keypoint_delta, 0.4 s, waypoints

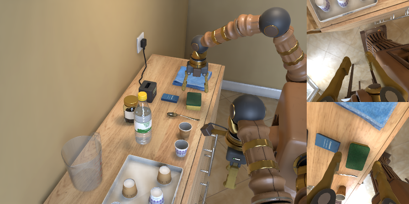R 185 710 1053, 0 100 1, 99 0 -15, 83. L 202 595 485, 0 100 0, 32 0 95, 39. Camera 789, 0 60 80, 100 0 0

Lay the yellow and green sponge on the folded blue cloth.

R501528490495500498504500497 L500501500
